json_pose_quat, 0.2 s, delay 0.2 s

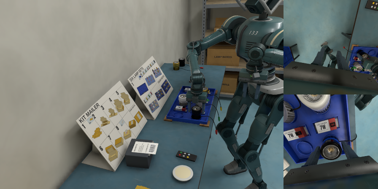R 457 79 855, 0 0 -100, -80 60 0, 68. L 310 335 1058, 0 0 -100, 70 -71 0, 39. Base. Camera 968 1135 1605, -16 -87 -47, -97 23 -10
{"right": {"position": [0.457, 0.079, 0.855], "rotation": [0.001, -0.448, 0.894, 0.000], "gripper": 0.068}, "left": {"position": [0.310, 0.335, 1.058], "rotation": [0.001, -0.925, -0.380, 0.000], "gripper": 0.039}, "base": [0.000, 0.000, 0.000]}

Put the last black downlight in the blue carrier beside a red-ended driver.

{"right": {"position": [0.458, 0.077, 0.899], "gripper": 0.076}}
